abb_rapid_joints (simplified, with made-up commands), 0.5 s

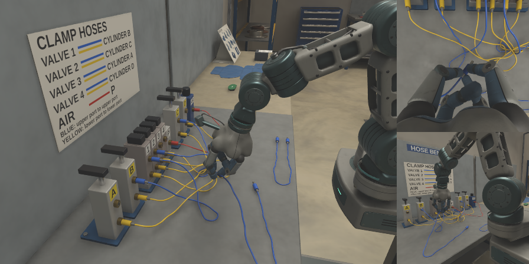R joints -71 62 8 118 7 37 140, 515 183 136, 30 -5 -95, -69 -70 -18, 3, tips 0 -13 158, 25 0 159, 0 9 157, 23 0 99. Torso joints 576. Base. Camera 407 831 606, 22 -86 -46, -97 -24 -1
MoveAbsJ [-70.7,61.9,7.7,118.1,7.1,37.0,139.5], v10, fine, tool0;
g_MoveTo 2.8;
Set_thumb [0.0,-12.6,157.7];
Set_index [25.4,0.0,158.6];
Set_middle [0.0,9.2,156.8];
Set_ring [23.4,0.0,98.7];
Set_torso [576.3];
Set_base [0.0,0.0,0.0];

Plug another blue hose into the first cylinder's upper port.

MoveAbsJ [-74.6,48.3,18.3,109.8,17.6,17.1,118.8], v300, fine, tool0;
g_MoveTo 0.0;
Set_thumb [0.0,-3.3,152.9];
Set_index [23.5,0.0,158.1];
Set_middle [0.0,-3.9,149.6];
Set_ring [23.4,0.0,99.0];
Set_base [-0.1,0.0,0.0];
